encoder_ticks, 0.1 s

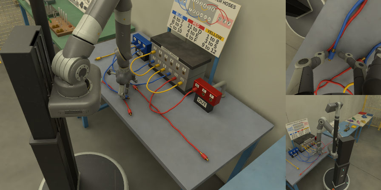R joints -48 42 4 133 -46 9 26, 288 279 30, 3 -3 -100, 39 92 -2, 29, tips 0 -27 176, 30 124 157, 0 25 178, -30 124 157. Torso joints 866. Base. Camera 228 -830 1026, 11 73 -67, 99 -11 5
1500,2525,2099,3562,1526,2149,2340,29,0,-27,176,30,124,157,0,25,178,-30,124,157,866,0,0,2048

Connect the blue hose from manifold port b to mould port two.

1490,2523,2101,3562,1517,2152,2331,27,0,-26,176,30,124,157,0,25,177,-30,124,157,866,0,0,2048
